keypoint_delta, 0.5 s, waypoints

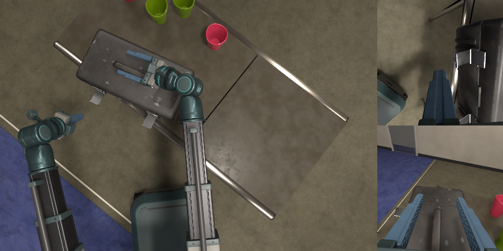R -201 871 255, -84 38 39, 42 0 91, 58. L -398 1004 96, 15 94 31, 40 -35 85, 0. Camera 1178, 0 100 6, 100 0 0

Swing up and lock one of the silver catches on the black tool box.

R501556499498497501498497501 L500557500501500500501500500
